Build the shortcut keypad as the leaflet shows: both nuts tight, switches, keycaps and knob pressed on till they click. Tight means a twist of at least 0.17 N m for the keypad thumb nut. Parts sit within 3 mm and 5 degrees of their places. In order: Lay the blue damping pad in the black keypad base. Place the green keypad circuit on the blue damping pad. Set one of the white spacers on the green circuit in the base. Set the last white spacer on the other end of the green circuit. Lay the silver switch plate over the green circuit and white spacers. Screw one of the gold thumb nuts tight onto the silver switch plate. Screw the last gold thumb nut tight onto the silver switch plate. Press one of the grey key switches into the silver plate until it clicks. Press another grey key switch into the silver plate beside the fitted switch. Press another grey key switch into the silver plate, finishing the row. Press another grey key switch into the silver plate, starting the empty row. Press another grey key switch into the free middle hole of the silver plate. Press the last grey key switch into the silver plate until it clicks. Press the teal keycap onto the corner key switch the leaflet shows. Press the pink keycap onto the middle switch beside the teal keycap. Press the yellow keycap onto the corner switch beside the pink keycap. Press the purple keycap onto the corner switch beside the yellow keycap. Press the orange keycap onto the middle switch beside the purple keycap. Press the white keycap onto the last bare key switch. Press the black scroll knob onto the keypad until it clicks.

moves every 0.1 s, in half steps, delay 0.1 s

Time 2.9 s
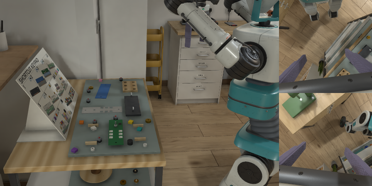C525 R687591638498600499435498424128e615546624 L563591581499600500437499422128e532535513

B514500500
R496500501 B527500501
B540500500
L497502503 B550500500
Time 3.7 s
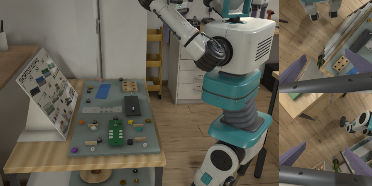C525 R661591659498600499435498424128e592546643 L537591602499600500437499422128e508535533

B552500500
B543500500
B532500500
B520500500
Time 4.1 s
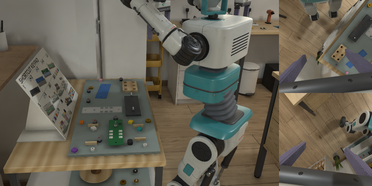C525 R643591673498600499435498424128e574546658 L519591616499600500437499422128e490535548

B507500501
B500500507
B499500517
B500500528
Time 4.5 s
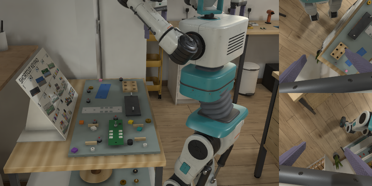C525 R640591676498600499436498423128e569546661 L517591617499600500438499421128e486535550

R494500502 B500500539
L497500499 B500500549
B501500557
L499500498 B501500564
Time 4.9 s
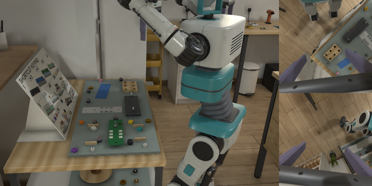C525 R626591681498600499445498417128e557547658 L510591609499600500447499415128e488535538

R498500501 B500500570
R498500501 B500500574
B500500576
B500500576
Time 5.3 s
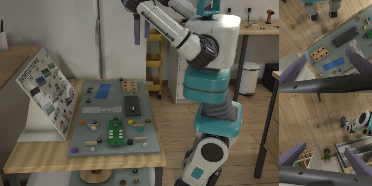C525 R594591687499600498466498406128e535547650 L499591589499600500469499405128e493535518

B500500574
B500500571
B500500567
B500500561
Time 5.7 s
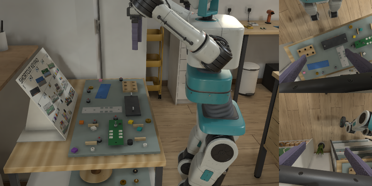C525 R567591686499600498486498401128e515547635 L494591571500600500489499401128e504535497

B500500552
B500500543
R503500501 B500500533
B500500523
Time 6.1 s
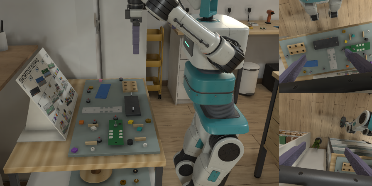C525 R546591681500600498502498400128e502547622 L493591555500600499506499400128e515535484

B500500512
R503500501 L501500502
hold
hold
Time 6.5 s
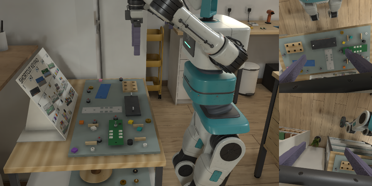C525 R540590679499600498507498400128e500546619 L493591551500600499510499401128e518535481

hold
hold
R500506500 L500506500
R500520500e500520500 L500520500e500518500
R500536500e500536500 L500536500e500536500
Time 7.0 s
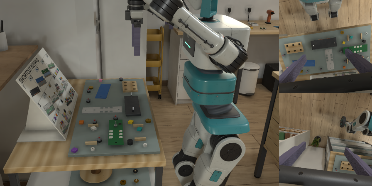C525 R541592679499600498507498400128e500547619 L493592551499600499510499401128e518535481

R500544500e500544500 L500546500e500544500
R500544500e500544500 L500546500e499544498
R500538500e500540500 L500538500e500542500
R500524500e502528499 L500522500e503530501
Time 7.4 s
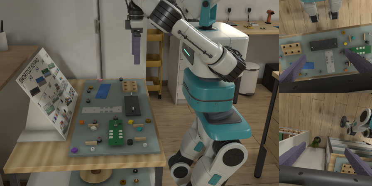C525 R541601679499600498507498400128e499556619 L493602551500600499510499401128e518544481

hold
hold
hold
hold
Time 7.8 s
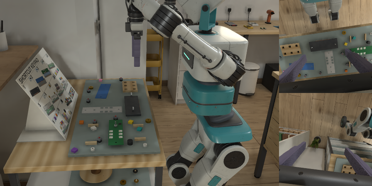C525 R541603679499600498507498400128e500559619 L493604551500600499510499401128e518548482

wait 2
L496502501
L491504505503502503500
L484504508506504506500
L476506510509506507500e499502492
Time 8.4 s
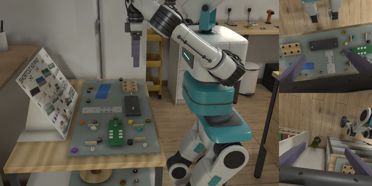C525 R541603679499600498507498400128e500559619 L492604552499600500510500400128e518548482

L469508515510510509500e501502491
L464508519513512513500e501504489
L456508519514512516500e499506485
L448506522515514520500e499506484
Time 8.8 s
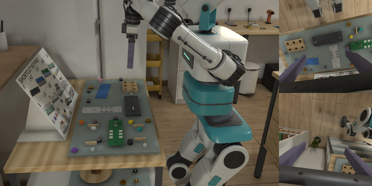C525 R541603679499600498507498400128e500559619 L485606555492599508502509400128e518549480

L443504524517516524500e498508482
L439502525517520526500e500508481
L434498525519522530500e499510479
L431492526518524534500e498510477
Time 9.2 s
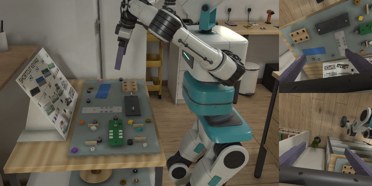C525 R541603679499600498507498400128e500559619 L475607559479596520490519402128e517551476

L429488527517528537500e500510477
L431484528516530541500e500512477
L433476527516532545500e501516472
L436470524514534548500e501516472
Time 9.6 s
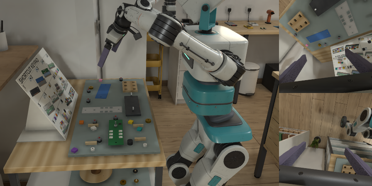C525 R541603679499600498507498400128e500559619 L458605566459582541461525411128e517554471

L445464523513534550500e501516472
L453460523511536556500e502516470
L465456521509538558500e504516469
L479454518508538561500e506518468
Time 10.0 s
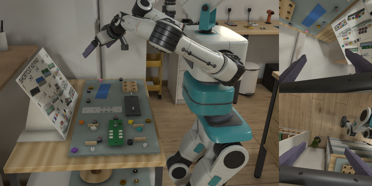C525 R541603679499600498507498400128e500559619 L446597571446558561431511428128e517557465

L495450516508540565500e506520468
L508442516506542572500e506520468
L522430516500542580500e505518473
L535424515498540585500e507516477
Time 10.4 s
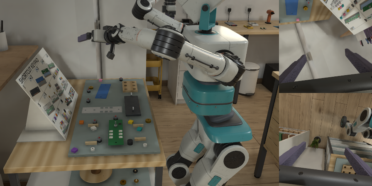C525 R541603679499600498507498400128e500559619 L444586575447527580416473453128e518561458

L547428513495536584500
L561444513490536582500
L571462509487538579500e506508485
L578484505484538577500e504510486
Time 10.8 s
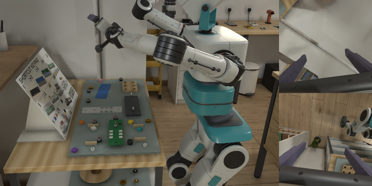C525 R541603679499600498507498400128e500559619 L455572578464501593440423478128e520564454

L582506499482538576500e504510486
L584524492479540573500e504510488
L580544485475540570500e506508487
L572562475472540567500e505506490
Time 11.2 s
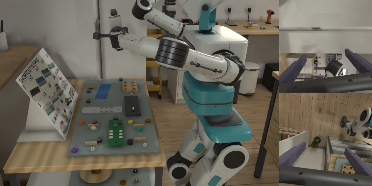C525 R541603679499600498507498400128e500559619 L473572577492502600491400502128e521566451

L564576465468540562500e503508490
L554588454467540558500e503508490
L542596443466540554500e504506492
L528598433463538551500e504506492
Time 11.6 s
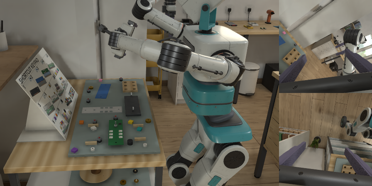C525 R541603679499600498507498400128e500559619 L486586571513524596536408517128e522568448

L514598425461536547500e504506492
L504596418460532543500e504506492
L495590411459530540500e506504492
L487582407459528533500e504502494
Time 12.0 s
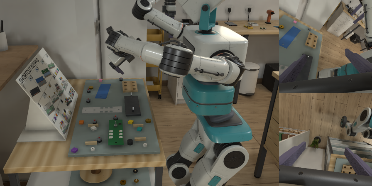C525 R541603679499600498507498400128e500559619 L491607556523556580573436524128e524569445

L480572405459526529500e502504495
L475562403460524526500e502504495
L473552404462520524500e504502494
L472542408463518521500e503500497
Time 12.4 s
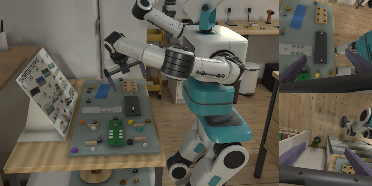C525 R541603679499600498507498400128e500559619 L487626532519584551592467521128e525571443

L472534412464516519500e503500497
L471526417468512517500e503502497
L474518424471510514500e503502497
L477512432472508512500e501500497
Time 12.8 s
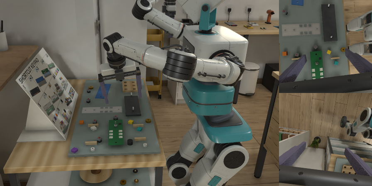C525 R541603679499600498507498400128e500559619 L481634513510596525598486515128e526572442

L480508441475506508500e500498500
L485506450479504507500e500500500
L488502458483504506500e501504497
L491500467487504505500
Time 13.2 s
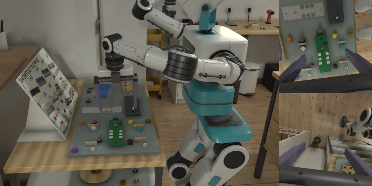C525 R541603679499600498507498400128e500559619 L476636500503600507599496512128e526572441

L493502479491502503500
L496500489
L499500496
hold
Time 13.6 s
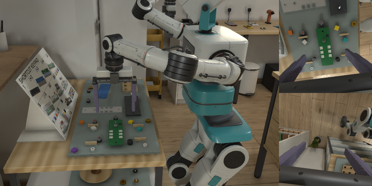C525 R541603679499600498507498400128e500559619 L475636495501600500600499510128e527572441

hold
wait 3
R502498499501502497500
R506494500502506495500
R510490499504508494500
